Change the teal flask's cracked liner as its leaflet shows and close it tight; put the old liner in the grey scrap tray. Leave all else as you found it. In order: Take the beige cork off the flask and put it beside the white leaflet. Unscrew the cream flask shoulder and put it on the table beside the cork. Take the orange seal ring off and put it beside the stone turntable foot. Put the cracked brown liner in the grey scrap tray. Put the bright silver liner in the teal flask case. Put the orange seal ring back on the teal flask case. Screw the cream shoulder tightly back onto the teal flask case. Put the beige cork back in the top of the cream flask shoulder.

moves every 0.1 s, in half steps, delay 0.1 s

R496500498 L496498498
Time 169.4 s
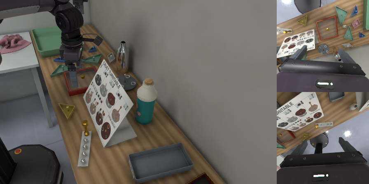C540 R448620408500600500509500400110e392548358 L427609527500600500491500600110e351540532

E490510
E467533
E443557
R499498497 E433567
E446554
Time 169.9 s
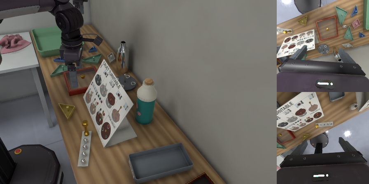C540 R448620408500600500509500400110e392548358 L427609527500600500491500600110e351540532

hold
hold
hold
hold
hold
hold
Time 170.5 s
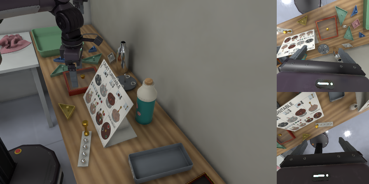C540 R448620408500600500509500400110e392548358 L427609527500600500491500600110e351540532

hold
B502498501
B507494505
R498500496 B514489511
B520484516
B527478521
